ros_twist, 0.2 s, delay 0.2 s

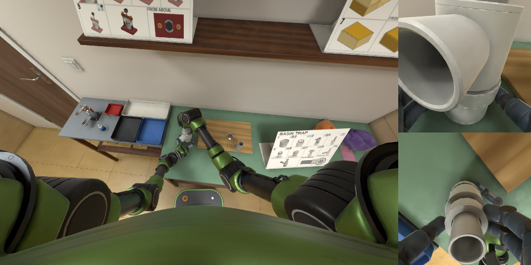R 543 77 949, -1 0 -100, -68 -73 0, 43, tips 0 -29 145, 12 30 146, -12 31 146. L 538 80 827, 94 -26 -24, -26 -96 0, 53, tips 0 37 145, 12 -35 146, -12 -31 146. Base. Camera 97 0 1764, 46 -1 -89, -2 -100 0

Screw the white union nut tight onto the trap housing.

right_twist: {linear: {x: 0.004, y: 0.000, z: 0.000}, angular: {x: 0.00, y: 0.02, z: -0.01}}
right_gripper: {position: 0.028}
right_thumb: {thumb_x: 0.000, thumb_y: 0.000, thumb_z: 0.000}
right_index: {index_x: 0.000, index_y: 0.000, index_z: 0.000}
right_middle: {middle_x: 0.000, middle_y: 0.000, middle_z: 0.000}
left_twist: {linear: {x: 0.000, y: 0.000, z: 0.000}, angular: {x: 0.00, y: 0.00, z: 0.00}}
left_gripper: {position: 0.038}
left_thumb: {thumb_x: 0.000, thumb_y: 0.000, thumb_z: 0.000}
left_index: {index_x: 0.000, index_y: 0.000, index_z: 0.000}
left_middle: {middle_x: 0.000, middle_y: 0.000, middle_z: 0.000}
cmd_vel: {linear: {x: 0.000, y: 0.000}, angular: {z: 0.00}}
